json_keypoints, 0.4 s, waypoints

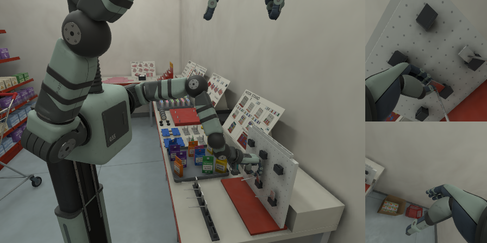R 526 -213 1554, 0 0 -100, 100 0 0, 81, tips 13 -10 103, 18 89 104, 3 89 105, -11 90 102. L 633 222 973, 37 19 -91, -81 -41 -41, 2, tips 13 -31 104, 20 -46 105, 5 -46 105, -9 -36 46. Base. Camera 545 -596 1523, -26 89 -38, 96 28 0
{"right": {"points": [526.3, -212.5, 1674.1, 475.8, -212.5, 1554.2, 576.4, -212.5, 1554.0], "thumb": [12.5, -10.3, 103.3], "index": [17.8, 89.0, 104.3], "middle": [3.3, 89.5, 105.3], "ring": [-10.6, 89.9, 102.2]}, "left": {"points": [589.0, 198.7, 1082.1, 624.0, 217.2, 968.3, 642.1, 226.4, 977.6], "thumb": [12.9, -31.3, 103.6], "index": [20.1, -46.4, 104.8], "middle": [5.2, -46.2, 105.3], "ring": [-8.7, -36.2, 46.4]}, "base": [0.0, 0.0, 0.000]}

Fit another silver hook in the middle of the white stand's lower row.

{"right": {"points": [526.5, -213.0, 1674.2, 476.0, -213.0, 1554.2, 576.6, -213.0, 1554.1]}, "left": {"points": [576.4, 191.9, 1077.8, 628.3, 218.5, 972.3, 645.5, 227.3, 985.6], "thumb": [12.9, -30.1, 103.9], "index": [20.0, -46.8, 104.8], "middle": [5.1, -45.5, 105.0], "ring": [-8.7, -35.3, 47.2]}, "base": [0.1, 0.5, -0.001]}
